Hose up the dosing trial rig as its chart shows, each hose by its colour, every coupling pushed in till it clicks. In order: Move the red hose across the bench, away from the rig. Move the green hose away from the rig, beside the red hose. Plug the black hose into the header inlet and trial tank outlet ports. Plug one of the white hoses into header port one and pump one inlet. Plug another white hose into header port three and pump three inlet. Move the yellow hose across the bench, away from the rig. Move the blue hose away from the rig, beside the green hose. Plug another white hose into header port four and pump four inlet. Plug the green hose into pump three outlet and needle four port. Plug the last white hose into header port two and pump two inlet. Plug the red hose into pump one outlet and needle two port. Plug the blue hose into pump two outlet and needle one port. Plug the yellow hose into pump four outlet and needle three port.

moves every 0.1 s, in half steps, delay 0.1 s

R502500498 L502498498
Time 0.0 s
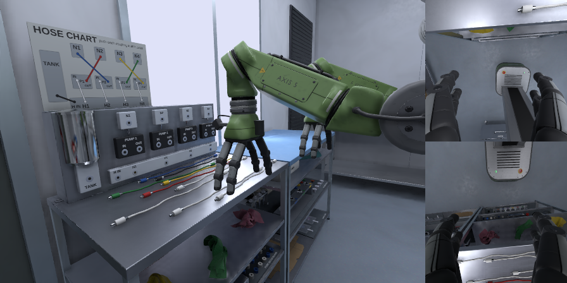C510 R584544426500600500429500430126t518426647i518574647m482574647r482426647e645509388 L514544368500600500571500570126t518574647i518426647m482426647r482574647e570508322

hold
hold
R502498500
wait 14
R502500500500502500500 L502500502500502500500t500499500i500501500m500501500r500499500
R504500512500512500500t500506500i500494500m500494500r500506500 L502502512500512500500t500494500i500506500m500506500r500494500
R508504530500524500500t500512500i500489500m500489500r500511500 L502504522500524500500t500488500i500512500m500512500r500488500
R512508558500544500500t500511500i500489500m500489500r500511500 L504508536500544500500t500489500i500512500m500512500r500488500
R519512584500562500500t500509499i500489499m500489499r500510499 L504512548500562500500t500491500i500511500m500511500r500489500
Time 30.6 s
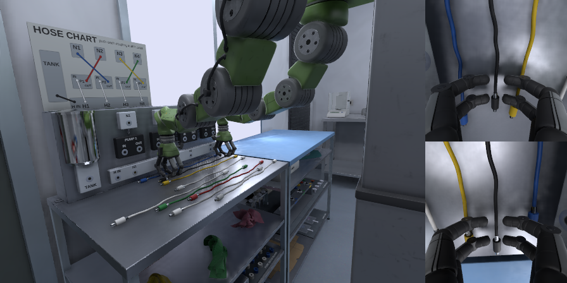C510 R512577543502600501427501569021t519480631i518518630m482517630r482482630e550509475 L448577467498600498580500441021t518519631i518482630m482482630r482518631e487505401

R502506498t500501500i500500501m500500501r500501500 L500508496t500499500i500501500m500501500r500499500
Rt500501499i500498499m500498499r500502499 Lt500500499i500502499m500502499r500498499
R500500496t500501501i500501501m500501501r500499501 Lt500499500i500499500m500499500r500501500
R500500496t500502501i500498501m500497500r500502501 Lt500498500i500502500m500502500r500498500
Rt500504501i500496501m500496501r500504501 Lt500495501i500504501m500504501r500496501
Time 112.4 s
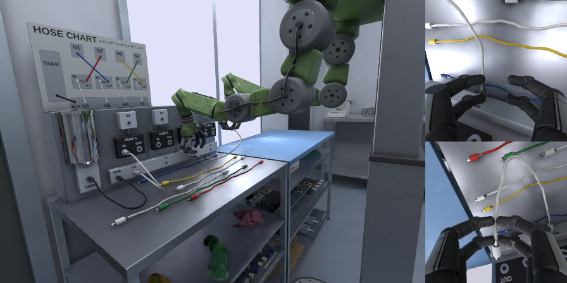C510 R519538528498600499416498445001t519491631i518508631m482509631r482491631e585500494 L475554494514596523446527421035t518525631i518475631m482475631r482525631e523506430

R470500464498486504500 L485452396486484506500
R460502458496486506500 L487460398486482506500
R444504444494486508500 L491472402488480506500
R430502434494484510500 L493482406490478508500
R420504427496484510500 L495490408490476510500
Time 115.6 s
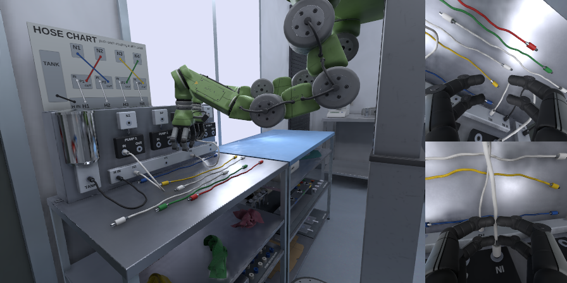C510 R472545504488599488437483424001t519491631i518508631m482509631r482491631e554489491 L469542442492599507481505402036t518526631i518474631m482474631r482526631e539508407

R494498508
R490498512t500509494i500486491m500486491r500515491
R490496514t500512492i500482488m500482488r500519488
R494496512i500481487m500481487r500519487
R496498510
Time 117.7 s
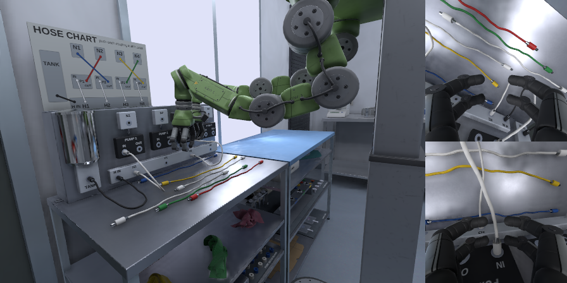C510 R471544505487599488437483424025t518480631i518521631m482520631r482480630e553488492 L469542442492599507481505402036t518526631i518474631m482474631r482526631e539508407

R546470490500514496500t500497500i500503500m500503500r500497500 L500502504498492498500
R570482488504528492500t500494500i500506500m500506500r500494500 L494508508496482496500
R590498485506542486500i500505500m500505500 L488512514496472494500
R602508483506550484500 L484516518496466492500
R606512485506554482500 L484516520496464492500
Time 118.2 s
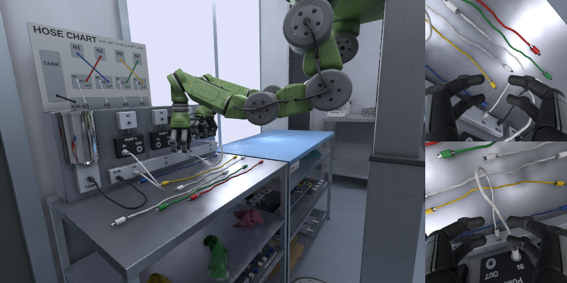C510 R487540502491599494419489442035t518475631i518525631m482525631r482475630e564497488 L466544444496600503497503400036t518526631i518474631m482474631r482526631e535506409

R598512503506558484500 L484510520496464494500
R584508527504558488500 L482500520498462496500
R570504558502558490500 L482490520500462500500
R559502578500560494500 L482484522500462502500
R553500586498560498500 L482482522500462502500
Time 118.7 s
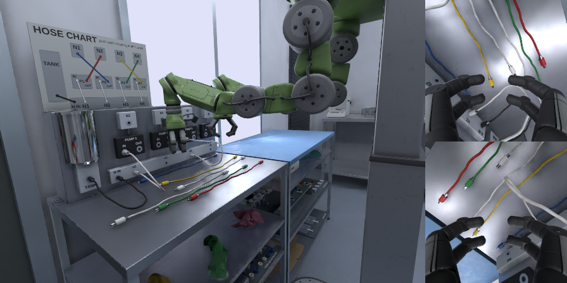C510 R510542510499600500400499492036t518474630i518526631m482526631r482474630e580505486 L461545450500600500532500405036t518526631i518474631m482474631r482526631e528501414

R553498586500560498500 L482482522500462500500
R553500584500558498500 L480482520500462500500
R549506578500554498500 L482488518500464502500
R538524562502544498500 L488514514500472502500
R528544546502534498500 L492542510500478502500
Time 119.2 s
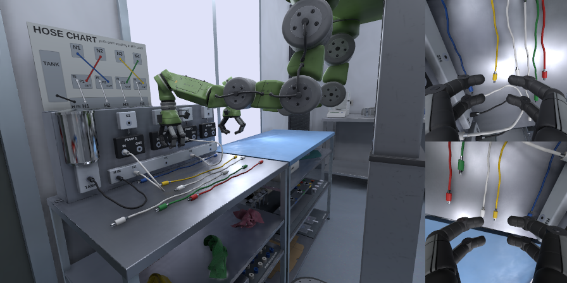C510 R523544532500600499410500544036t518474630i518526631m482526631r482474630e585507494 L455542455500600499563499422036t518526631i518474631m482474631r482526631e522494418

R520564526502524498500 L494566506500484502500
R512574516504518500500 L496580504500490504500
R508580510504514500500 L498584504500492504500
R508574508502512500500 L500578504500492504500
R508554504502508500500 L502558504
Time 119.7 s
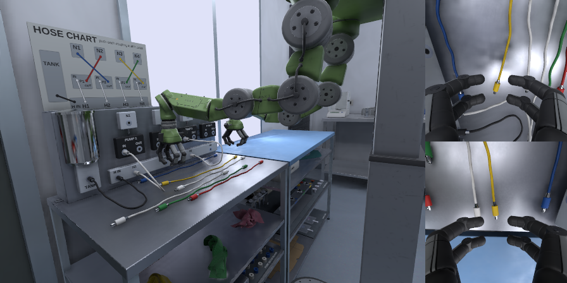C510 R527563538501600501421501561036t518474630i518526631m482526631r482474630e588519496 L453562457499600498572499431036t518526631i518474631m482474631r482526631e521502419

R506532504502504500500 L502536502500498502500
R502514500502502500500 L502516500
hold
hold
R502498500
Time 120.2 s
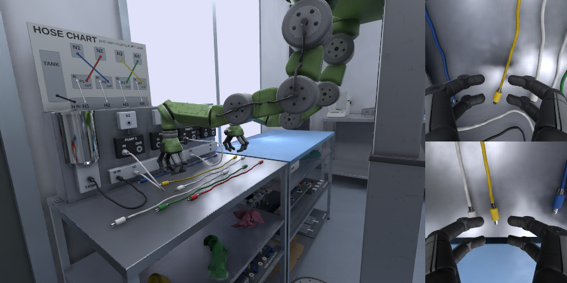C510 R527569539502600502423500564036t518474630i518526631m482526631r482474630e589523496 L453569458498600498574500432036t518526631i518474631m482474631r482526631e521506420

hold
hold
R502506496500496500500t500507500i500495500m500495500r500505500 L504506494500508500500t500493500i500505500m500505500r500495500
R500514494500492500500 L506514490500516500500
R498522490500488502500i500495500m500495500r500505500 L508522486500524500500i500505500m500505500r500495500
R496528486500486502500i500495500m500495500r500505500 L510528484500528500500i500505500m500505500r500495500
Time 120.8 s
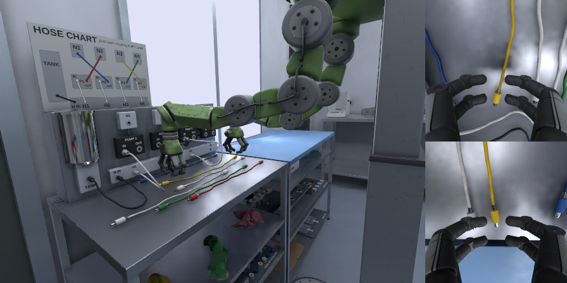C510 R527571539502600502421500561028t518479631i518523631m482523631r482477630e589524495 L453571457498600498570500428028t518521631i518477631m482477631r482523631e522507419

R498530488500488500500t500501500i500496500m500496500r500505500 L508530488500522500500i500504500m500505500r500495500
R498526494500492500500t500501500 L504526494500514500500t500499500
R500520498t500498500r500501500 L502520498t500501499i500502499m500501499r500498499
R504518498t500501499i500495498m500495498r500504498 L502514498t500498498i500506498m500505498r500495498
Rt500502499i500492497m500492497r500507497 L502506500t500500499i500501500m500501500r500499500
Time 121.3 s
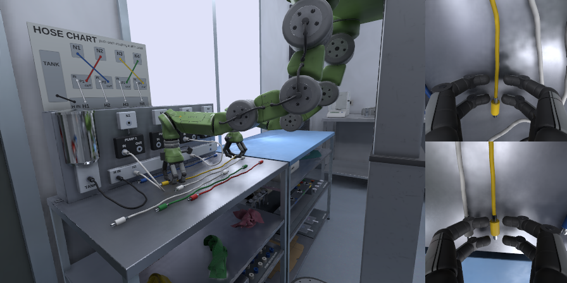C510 R526578537502600502416501554020t518481630i518518631m482517631r482483630e589525494 L455579454499600498556500417020t518519630i518483630m482483630r482517630e523511417

Rt500506498i500491496m500491496r500509496 L502500500t500498499i500503499m500504499r500496499
Lt500496499i500505498m500506498r500495498
Rt500502501i500499501m500499501r500501501 Lt500495499i500507497m500508497r500492497
Rt500501501i500499501m500499501r500501501 Lt500495498i500507497m500507497r500493497
Rt500501500i500498500m500498500r500502500 Lt500496499i500506498m500506498r500494498
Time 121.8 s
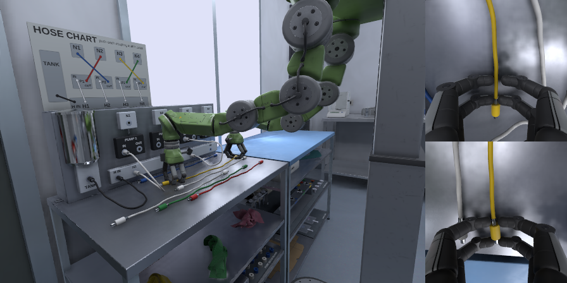C510 R526579537501600502416500554010t518485629i518511629m482510628r482489628e590526494 L454580454498600499557500418008t518514629i518490628m482490628r482511628e523511417

Rt500504499i500495499m500496499r500504499 Lt500496499r500494498
Rm500495499r500505499 Lt500498500i500503500m500505499r500495499
Lt500499501i500501501m500503500r500497500
Rt500503498i500495498m500495498r500505498
Rt500504498i500494497m500495497r500506497
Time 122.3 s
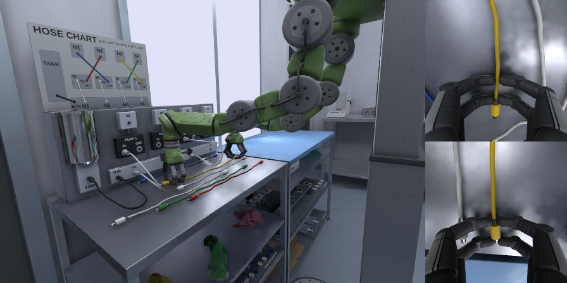C510 R526579537501600502416500554007t518487630i518510629m482509629r482490629e590526494 L454579454498600499557500418004t518512629i518492629m482490629r482510629e523511417

R502502500m500494497r500507497 Lr500496499
Rt500502499i500496498m500496498r500504498 Lt500498500
Rt500503499i500495498m500495498r500505498
R502500500t500504498i500494497m500494497r500507497 Lm500504499r500496499
R504496500 L502494498i500503499r500495499
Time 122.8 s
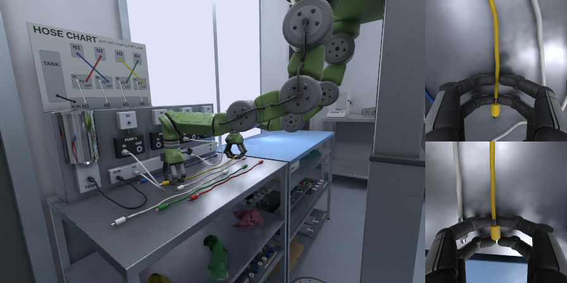C510 R526579537501600502416500554006t519487630i518509629m482509629r482490629e590526494 L454579454498600499557500418004t518511630i518491629m482490629r482510630e523511417

R506488498 L504488496t500498499i500504499m500506498r500494498
R512474492t500505498i500493497 L510474492m500505498r500495498
R520464484t500504499i500495498m500495499r500505498 L522464484i500503499m500505498
R536466472i500494498m500494498 L538466470i500503499r500495498
R550474460t500504498i500493497m500493497r500507497 L550474460t500497498i500504498m500506497r500494497
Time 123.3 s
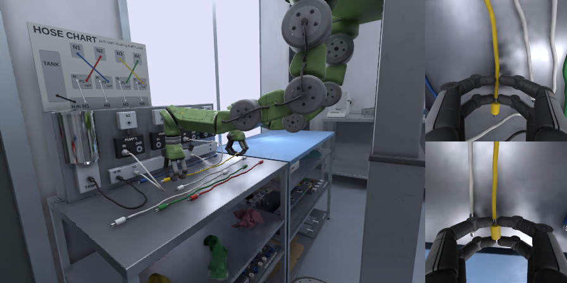C510 R529574534501600502416500554006t519488630i518510630m482509629r482490629e592526493 L457574452498600499557500418003t518511630i518492630m482490630r482510630e526511416

R558482454t500505497i500491496m500492496r500508496 L558482452i500505498m500507497r500493497
R560490452t500505497m500492496r500509496 L560490450t500496498i500506497m500508496r500492496
R562494450 L560494448t500495498i500507497m500509496r500491496
R558494446i500491495 L558494446t500495497i500507496m500510495r500490495
R544494436t500505497 L546494436498498500500t500495497
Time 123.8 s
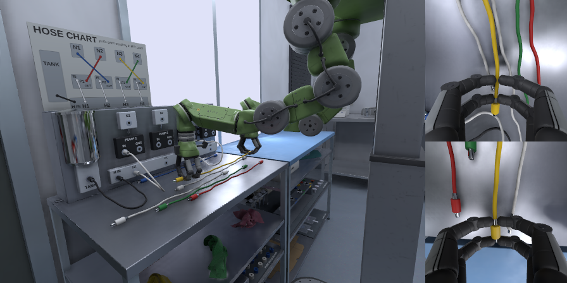C510 R544570521501600503416499554004t519489630i518509630m482509630r482490630e606530483 L473570439498600499557501418002t518510630i518492630m482491631r482510631e542513406

R526496424 L527496422498494500500i500508496
R501498406e528494474 L503498404500492498500t500495497e518502486
R483500394498502498500e516494480 L487500392500492498500e508512482
R477500390e506500484 L481500386498490500500r500490495e502512486
R477500390498502500500e498502488 L481500384498490500500e498506486
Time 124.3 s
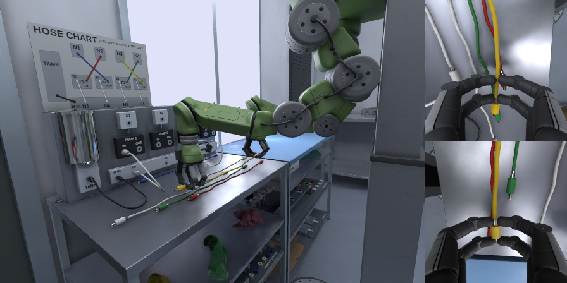C510 R546569497501600503416500555004t519489630i518509630m482509630r482490630e616530475 L475569414498600499562501421001t518510630i518493630m482491631r482509631e551514398

R477496390 L481496384498490500500
R477498390 L483496386498490500500
R477502392 L483500392498490500500
R477508400498502500500 L481506400498492500500
R481520418 L485516418498494502500
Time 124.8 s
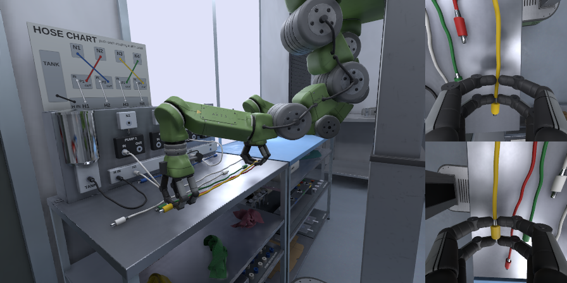C510 R540569468501600503417500556004t519489630i518509630m482509630r482490630e613531471 L470570384499600499569500427001t518510630i518493630m482491631r482509631e548515394

R488530436 L492528438
R494534460 L498534460
R498534478 L500532478
R500526490 L502522490
R502514498 L502512498
